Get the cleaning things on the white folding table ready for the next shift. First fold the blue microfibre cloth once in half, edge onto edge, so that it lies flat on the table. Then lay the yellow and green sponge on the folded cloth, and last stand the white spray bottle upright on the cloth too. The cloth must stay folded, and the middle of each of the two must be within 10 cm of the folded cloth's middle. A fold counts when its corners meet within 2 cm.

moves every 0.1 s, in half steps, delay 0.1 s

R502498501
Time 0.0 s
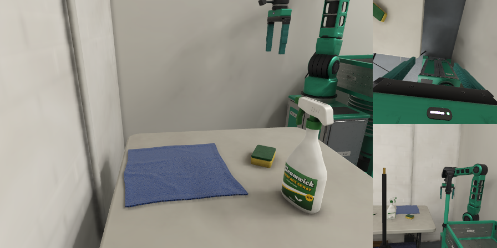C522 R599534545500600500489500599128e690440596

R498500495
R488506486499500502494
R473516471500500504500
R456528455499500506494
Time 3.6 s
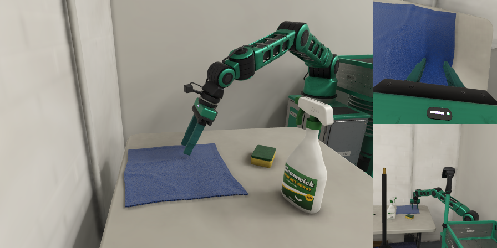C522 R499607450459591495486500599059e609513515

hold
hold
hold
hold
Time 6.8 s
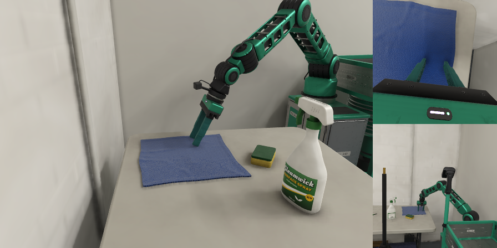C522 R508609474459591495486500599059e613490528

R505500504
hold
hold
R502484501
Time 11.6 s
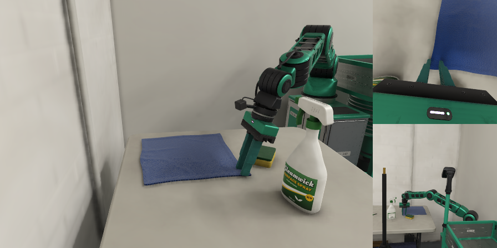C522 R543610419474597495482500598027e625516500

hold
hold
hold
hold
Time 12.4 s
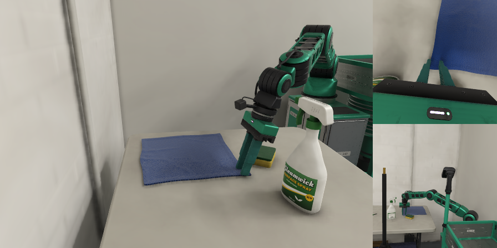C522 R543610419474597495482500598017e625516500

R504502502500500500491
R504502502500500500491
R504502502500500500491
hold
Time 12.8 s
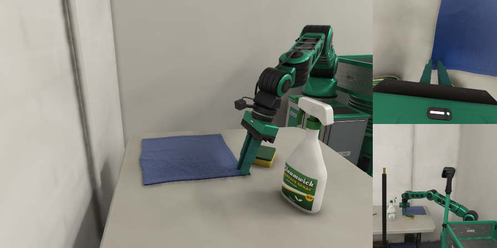C522 R543610419474597495482500598017e625516500

hold
hold
hold
R504502502500500500503
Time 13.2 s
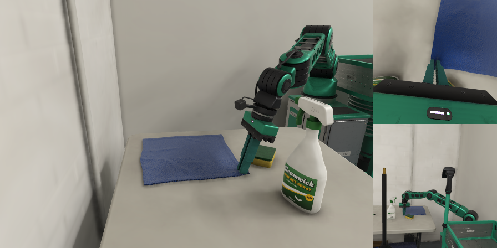C522 R543610419474597495482500598007e625516500

hold
R504502502500500500495
R504502502500500500495
R504502502500500500495
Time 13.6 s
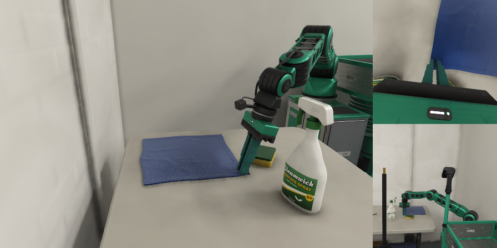C522 R543610419474597495482500598010e625516500

hold
hold
hold
hold
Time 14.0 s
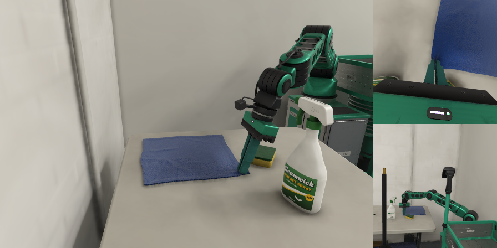C522 R543610419474597495482500598004e625516500

hold
R504502502500500500490
hold
hold
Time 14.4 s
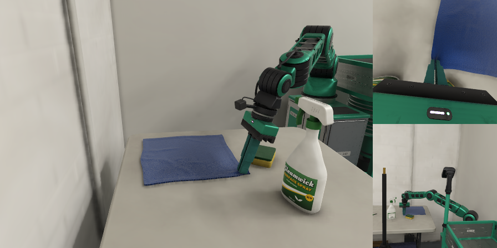C522 R543610419474597495482500598004e625516500

hold
hold
hold
R502490505
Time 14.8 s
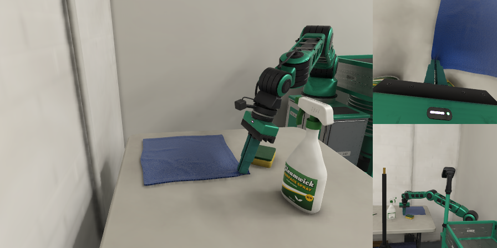C522 R543610419474597495482500598004e625516500

R502478510497500501500
R500458522493500501500
R497444533491500501500
R495436548487500501500
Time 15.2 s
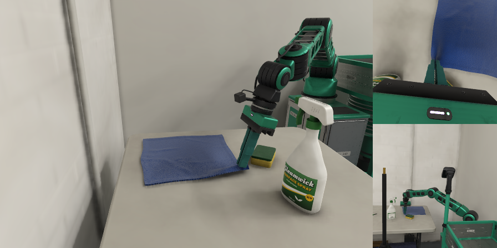C522 R542602423474596491482504598004e625505506

R495434559480502500500
R496428566476502501500
R495432568478500500500
R494430571478500500500
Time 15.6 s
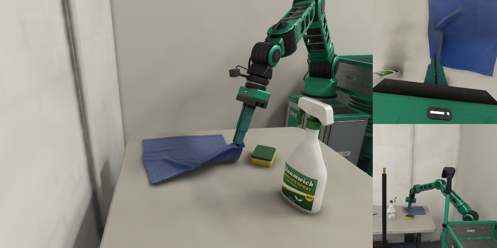C522 R541588436472593477483519597004e623482526

R493434573477502499500
R494446576476502501500
R492460581476502501500
R492488579474500500500
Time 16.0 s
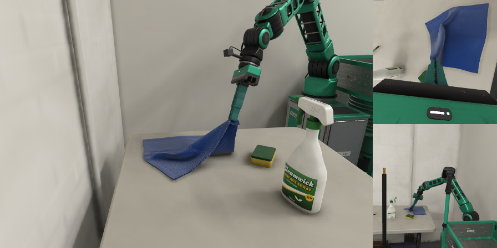C522 R538577453471588462484535592004e623467549

R490512580474500500500
R491532577476502501500
R493542569478502501500
R492550564482502501500
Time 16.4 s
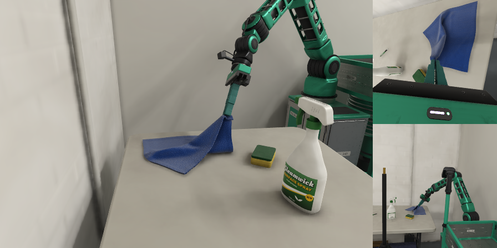C522 R536583469470579447484551585004e620463563

R494554560485500500500
R495556552489500500500
R496556546494500499500
R496556540
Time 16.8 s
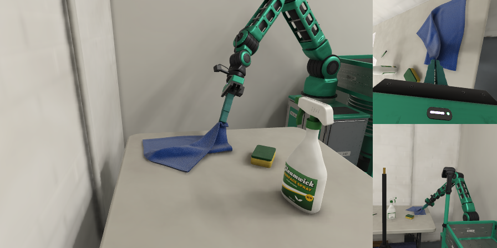C522 R534595481470575441485558580003e613467570

R498554530
R499540517
R501528509
R501514503
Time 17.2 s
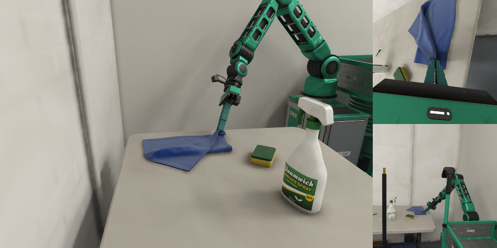C522 R534604485470574441485558580003e608471571

hold
hold
hold
hold
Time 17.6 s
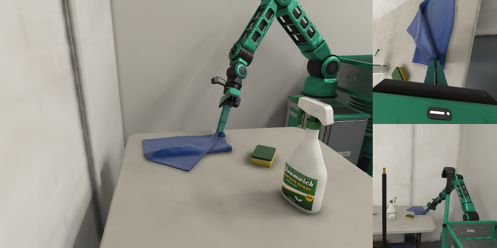C522 R534606485470575441485558580003e607472570

R502498501500500500530
hold
hold
hold
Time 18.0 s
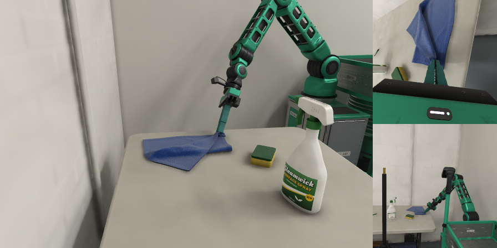C522 R534606485470575441485558580030e607472570

hold
hold
hold
hold
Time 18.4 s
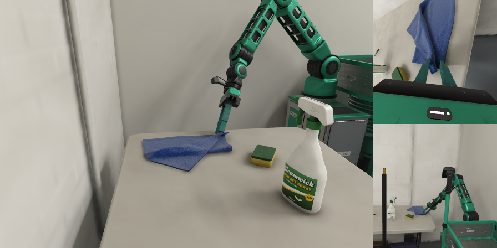C522 R534606485470575441485558580033e607472570

hold
hold
hold
hold
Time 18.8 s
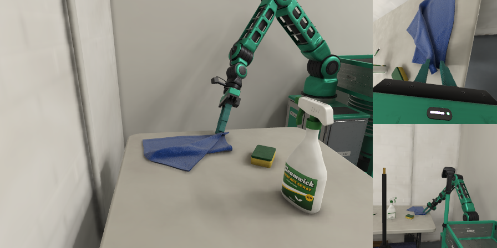C522 R534606485470575441485558580033e607472570

hold
hold
hold
hold
